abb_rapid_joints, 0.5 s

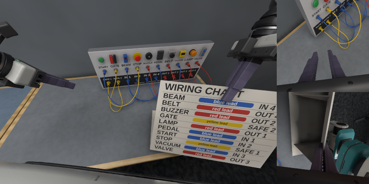R joints 117 51 -107 92 -44 107 -40, 360 -245 264, -48 22 -85, -87 4 50, 3. L joints 118 95 -99 135 -89 74 -161, 402 322 225, 50 -21 -84, -38 -92 0, 30. Torso joints 382. Base. Head 6 49. Camera 147 8 508, 65 7 -76, 10 -99 0
T_ROB_R: MoveAbsJ [117.1,51.5,-106.9,91.7,-43.8,107.4,-40.0], vmax, fine, tool0;
T_ROB_R: g_MoveTo 2.8;
T_ROB_L: MoveAbsJ [118.1,95.4,-99.0,135.2,-88.9,74.0,-160.8], vmax, fine, tool0;
T_ROB_L: g_MoveTo 29.6;
Set_torso [382.3];
Set_base [0.0,0.0,0.0];
Set_head [5.8,49.5];

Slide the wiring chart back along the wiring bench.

T_ROB_R: MoveAbsJ [112.9,28.5,-108.4,71.8,-44.7,111.3,-58.0], vmax, fine, tool0;
T_ROB_R: g_MoveTo 0.0;
T_ROB_L: MoveAbsJ [118.2,95.5,-99.0,135.3,-88.8,74.0,-160.8], vmax, fine, tool0;
Set_base [0.1,0.0,0.0];
